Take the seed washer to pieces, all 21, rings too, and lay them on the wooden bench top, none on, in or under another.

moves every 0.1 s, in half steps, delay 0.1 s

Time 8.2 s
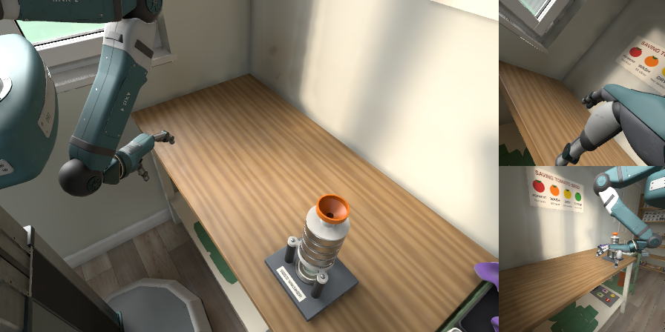C546 R439636391520588543545453576096t515488623i521606624m504606625e448540400

hold
R508494493499504502500
R523486483496512503500
R542478473494520503500
R559472466491528504500
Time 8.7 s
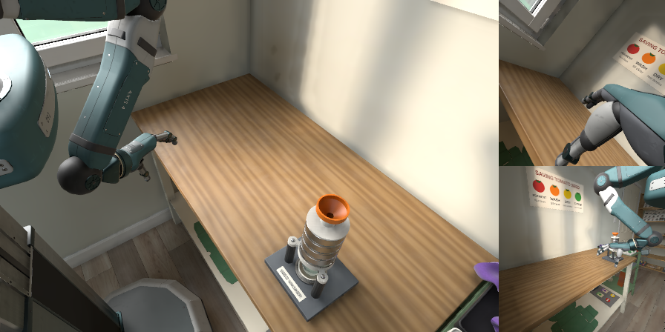C546 R442634389521589540550455574096t515488623i521606624m504606625e451538399

R568468459490532506500
R568464455490534506500
R565464451492532507500
R565466451492532507500
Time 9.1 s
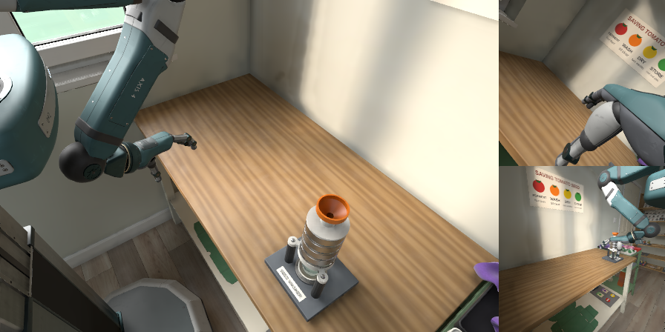C546 R455627380525592529567462564096t515488623i521606624m504606625e467527389

R567466452492532507500
R562470456493528508500
R540484472495518504500
hold
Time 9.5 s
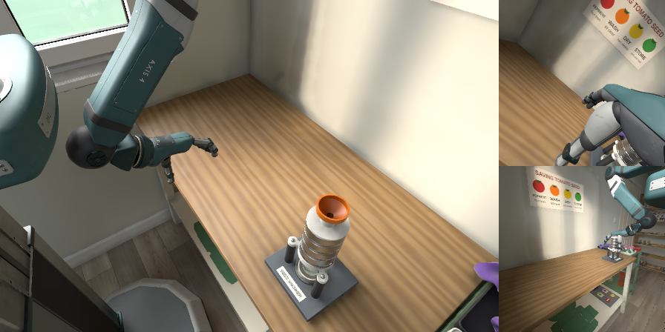C546 R468621371525595519581469550096t515488623i521606624m504606625e479512375

hold
R503498499
R517496498496504503500
R534494496494508506500
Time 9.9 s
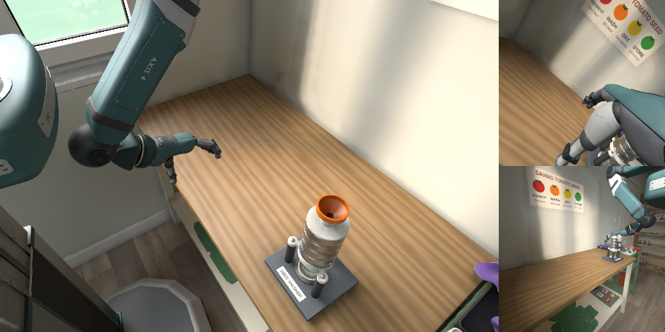C546 R469621370525595518582469549096t515488623i521606624m504606625e480510372

R553494495493512510500
R566492492491514513500
R572488489490514515500
R573486487489512517500
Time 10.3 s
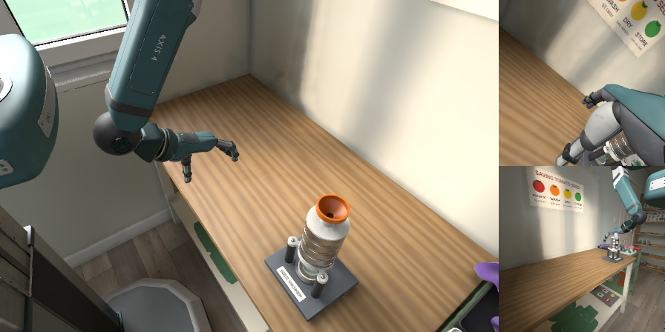C546 R480620369519598511587478543096t515488623i521606624m504606625e481497366

R573486487489512517500
R576484486491512516500
R575480479492512514500
R572474468493514512500
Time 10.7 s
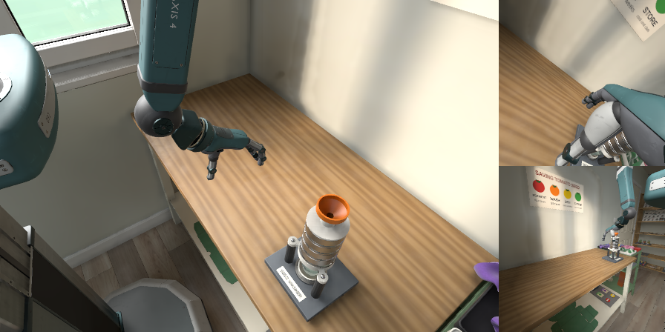C546 R497616365507600503593493536096t515488623i521606624m504606625e478478354

R568466455494516511500
R563460443495518509500
R554456434497520505500
R547454430499522502500
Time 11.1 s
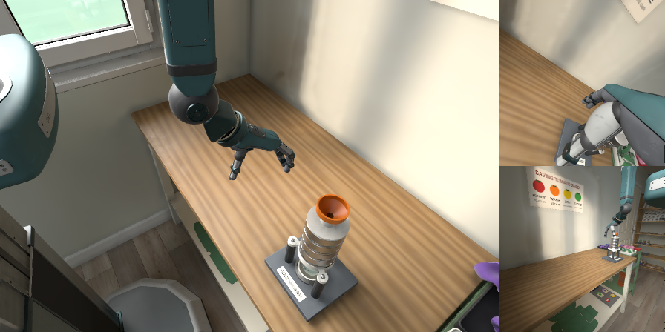C546 R508610356501600500597499525096t515488623i521606624m504606625e476471345

R544452428500522500500
R540450426500520500500
R540450426498520499500
R539454428498518499500
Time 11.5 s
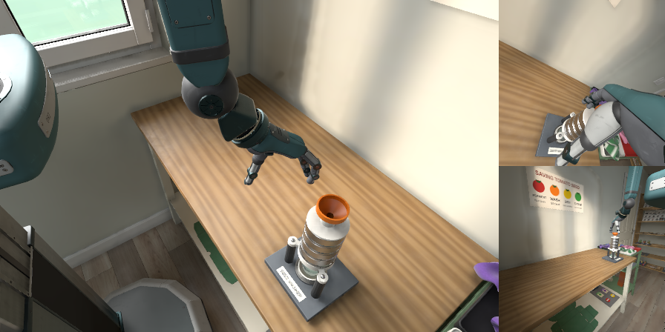C546 R517600342500600500599500510096t515488623i521606624m504606625e471462334

R532462440500514500500
R523474458500510500500
R512486477
hold
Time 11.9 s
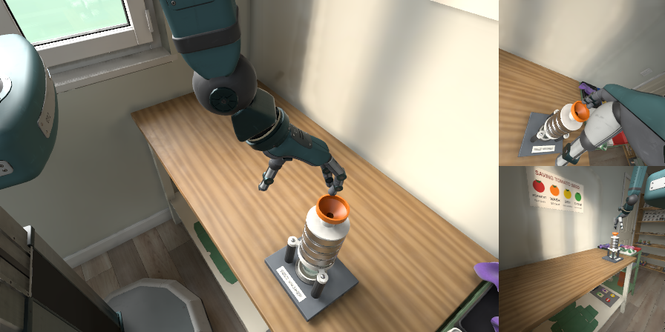C546 R523593331500600500600500501096t515488623i521606624m504606625e466457327

hold
R499500497500500500500
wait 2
R513504498t500504501i500495501m500495500
R527506496500502500500
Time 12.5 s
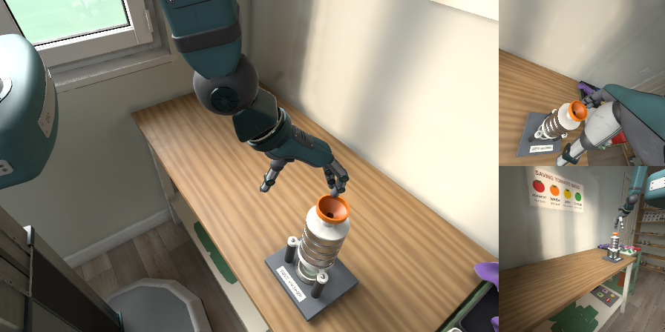C546 R523592331500600500600500501096t515488623i521605624m504606625e466456327

R545506493t500504501i500493501m500495500
R557506492500502500500t500505500i500496500m500495500
R559514491500502500500t500513502i500493501
R555522491501502498500t500503500i500499500
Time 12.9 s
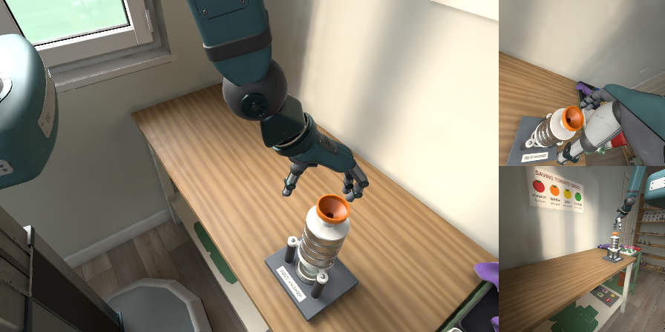C546 R533594329500600500600500500088t515495624i521597626m504599625e469460326

R538538493501502498500i500501500
R518550496
R505546498
R500534500
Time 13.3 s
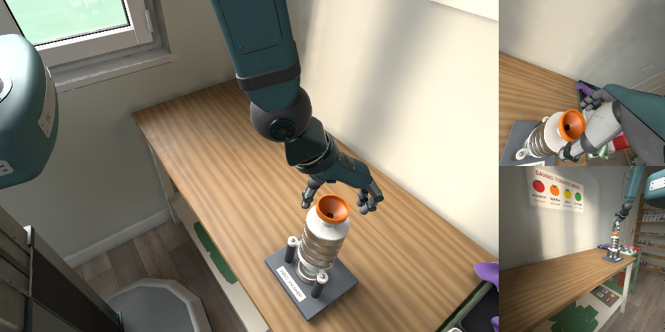C546 R540603328500600500600500498085t515497624i521597626m504598625e477469326

R498518499
hold
hold
R500498500
hold
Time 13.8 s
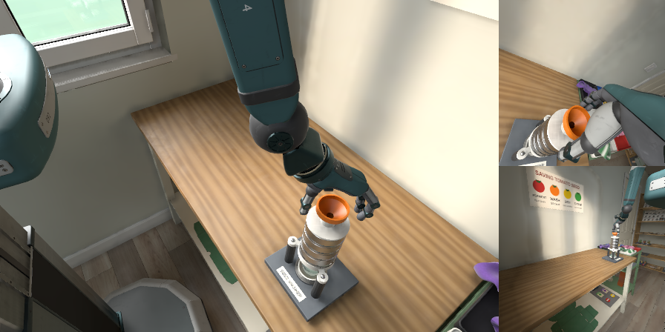C546 R539606328501600500600499498085t515497624i521597626m504598625e479471326

hold
R501498503t500505500i500496500m500495500
R500496504
R500496504501500503500t500505500m500495500
Rt500504500i500497500m500495500
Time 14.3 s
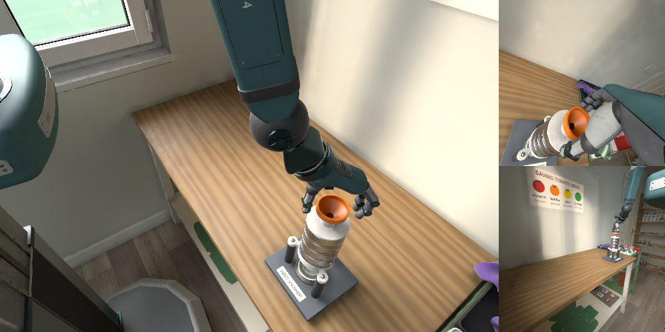C546 R539605329500600500600500498077t515501625i521593626m504593625e478471326

R500498500500500500500t500504500i500497500m500495500
Rt500504500i500497500m500495500
R500500500t500504500i500497500m500495500
Rt500504500i500497500m500495500
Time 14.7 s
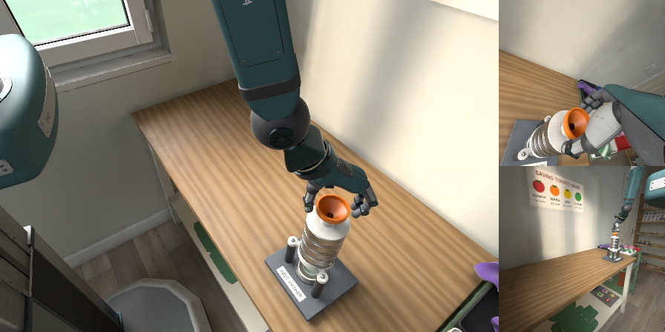C546 R539605329500600500600500498068t515506624i521590626m504587625e478470326

Rt500504500i500497500m500495500
Rt500504500i500497500m500495500
Rt500504500i500497500m500495500
Rt500504500i500496500m500495500
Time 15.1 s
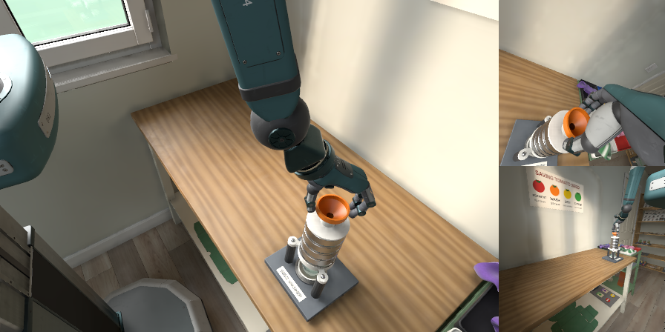C546 R539605329500600500600500498058t515510624i521586626m504581625e478470326

Rt500499500m500499500
Ri500496500
Ri500496500m500501500
R500498500i500496500
R500494500i500495500
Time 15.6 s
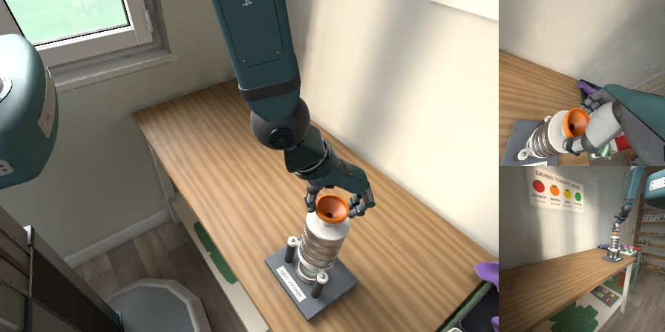C546 R539605329500600500600500498055t516510625i521581626m504580625e478470326

R498492499t500503500i500498500m500498500
R497492501t500511499i500495499m500496499
R499492502t501518498i500491498m500494499
R502492501t501519498i500489498m500494499
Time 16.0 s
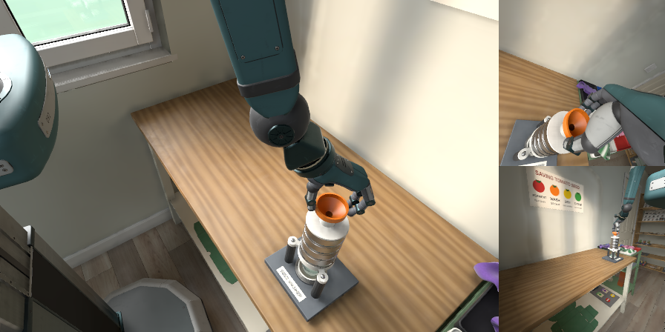C546 R539604329500600500600500498052t515512624i521579626m504579625e477469326

R502494501t501520497i500487498m500492498
R500494500
Ri499487498
R500498500m500492499
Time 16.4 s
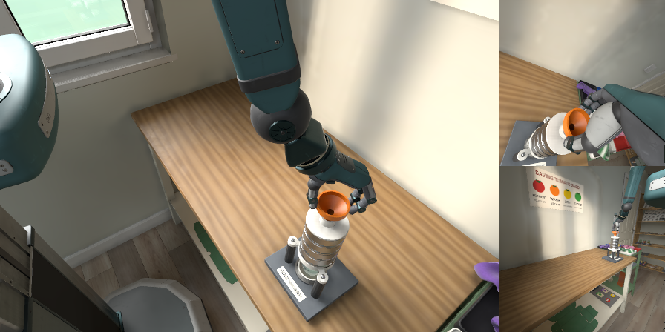C546 R539602329500600500600500498050t515513624i522578625m504578625e477468326

hold
hold
R500480500
R499458502500498500500
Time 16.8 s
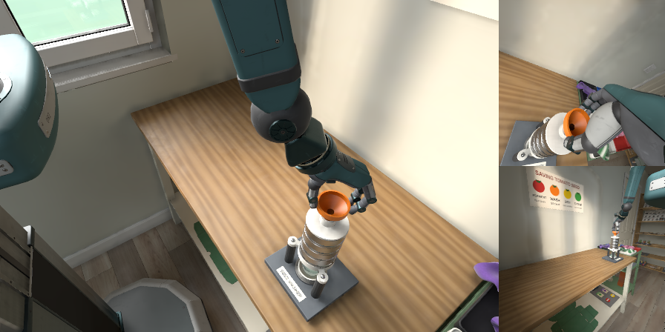C546 R539602329500600500600500498050t516513624i521578625m504578625e477468326

R497440519500494500500
R495438538500490500500
R494460565500486500500
R494488586500482500500
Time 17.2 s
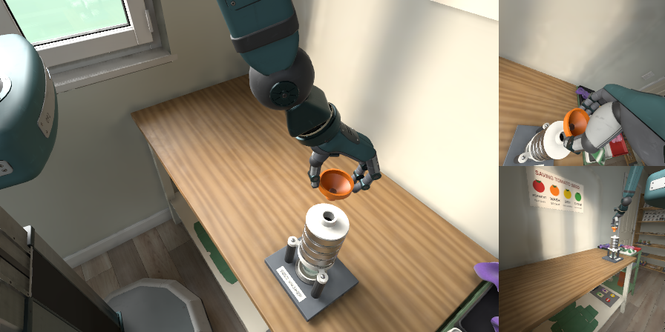C546 R539590334500600500600500503050t516513624i521578625m504578625e470461328

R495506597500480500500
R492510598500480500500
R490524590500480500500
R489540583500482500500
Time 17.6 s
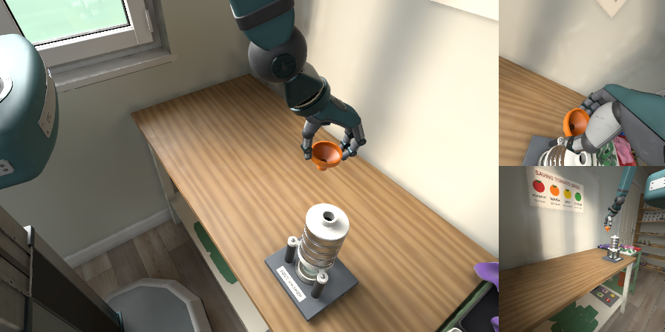C546 R538591353500600500598500518050t516513624i521578625m504578625e469460336

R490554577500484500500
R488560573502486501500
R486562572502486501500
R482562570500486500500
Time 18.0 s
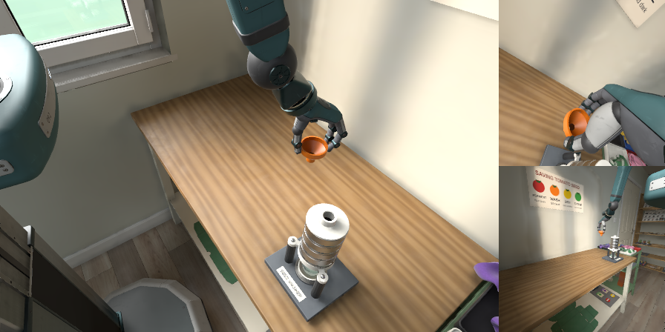C546 R536603368500600500596501529050t516513624i521578625m504578625e474468345

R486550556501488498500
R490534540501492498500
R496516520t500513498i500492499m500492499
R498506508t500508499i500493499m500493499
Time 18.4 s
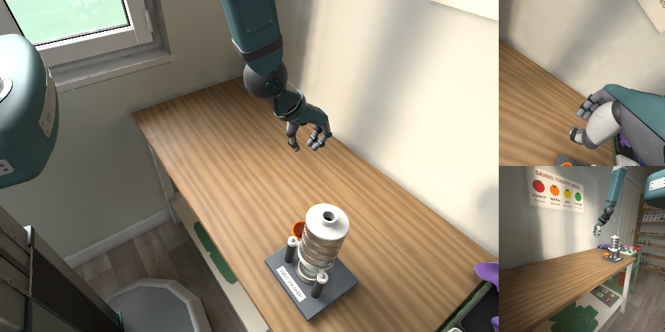C546 R533612378500600500593500536022t516531622i520566623m504571624e478477353

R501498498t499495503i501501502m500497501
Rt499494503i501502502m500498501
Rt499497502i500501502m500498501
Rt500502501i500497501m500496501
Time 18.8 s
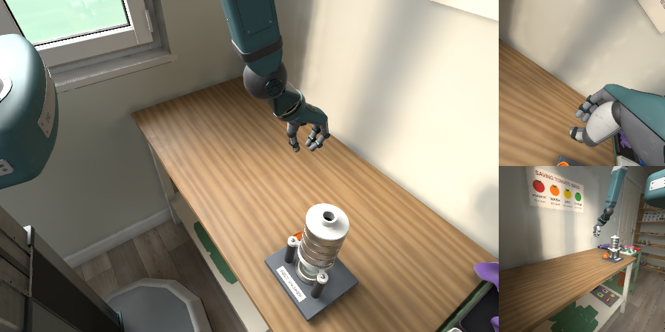C546 R533612378500600500593500536020t515530624i521564625m504565625e478477353

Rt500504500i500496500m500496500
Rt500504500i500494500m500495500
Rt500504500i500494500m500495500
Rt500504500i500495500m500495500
